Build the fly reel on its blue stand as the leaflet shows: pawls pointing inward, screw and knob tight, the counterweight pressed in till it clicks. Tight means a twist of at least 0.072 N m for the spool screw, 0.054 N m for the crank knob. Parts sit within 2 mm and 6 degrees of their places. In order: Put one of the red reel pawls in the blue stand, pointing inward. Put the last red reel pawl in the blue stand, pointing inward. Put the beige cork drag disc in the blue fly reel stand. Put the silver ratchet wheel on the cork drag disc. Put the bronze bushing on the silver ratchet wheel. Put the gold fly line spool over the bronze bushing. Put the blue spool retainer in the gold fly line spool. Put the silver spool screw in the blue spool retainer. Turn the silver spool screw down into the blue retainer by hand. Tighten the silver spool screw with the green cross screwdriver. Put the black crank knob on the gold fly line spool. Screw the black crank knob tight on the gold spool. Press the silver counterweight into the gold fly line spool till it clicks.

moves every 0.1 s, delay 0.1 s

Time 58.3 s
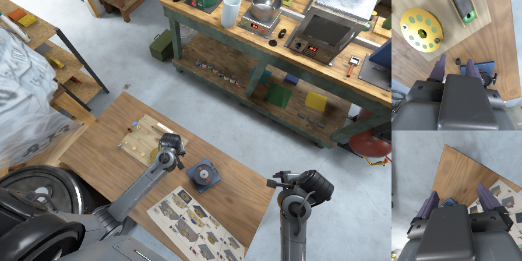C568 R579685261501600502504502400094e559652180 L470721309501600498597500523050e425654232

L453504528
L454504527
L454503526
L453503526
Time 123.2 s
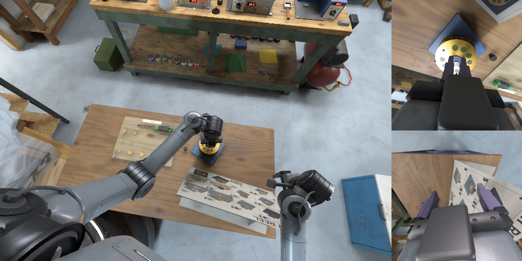C567 R582679260501600502504502400094e563646179 L519703316501600502400501493017e453642266

L499500500500478501500
L499500501500459501500
L500500501500451500500
L500500500500450500500
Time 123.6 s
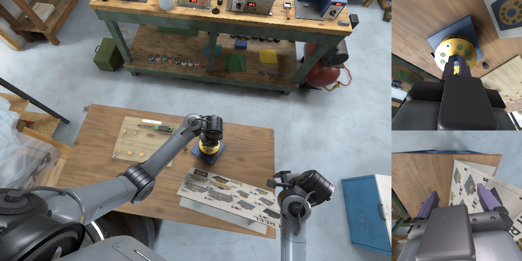C567 R582679260501600502504502400094e562646179 L519703316499600502412500452017e453642264

L500500500500450500500
L500500500500451500500
L500500501500451500500
L500500501500450500500
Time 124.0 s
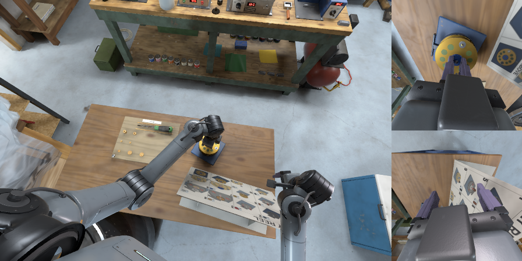C567 R582679260501600502504502400094e563646179 L519703318498600500470499405017e452644260

L500500500500450500500
L499500500500451500500
L499500500501451501500
L500500501500450501500
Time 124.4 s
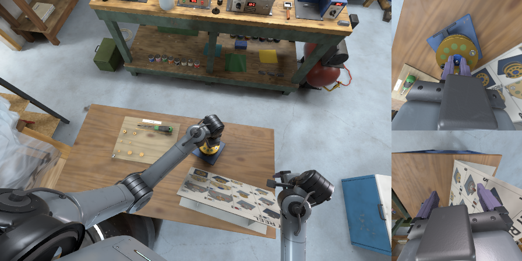C567 R582679260501600502504502400094e563646179 L519703319499600498544499410017e451645257

L501500501500450500500
L501500500500451500500
L500500500500450500500
L500500500501450500500
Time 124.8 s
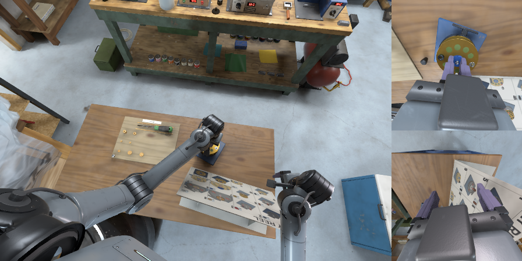C567 R582679260501600502504502400094e563646179 L518703319500600497594499466017e452645257

L500500500501451500500
L500500500500451500500
L500500501500450500500
L501500500500450500500
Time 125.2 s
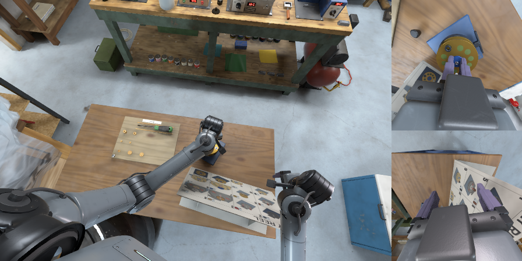C567 R582679260501600502504502400094e563646179 L517703319501600498591499541017e453644257

L501499500500450500500
L500500499500450501500
L500500500500451501500
L500500500500453500500
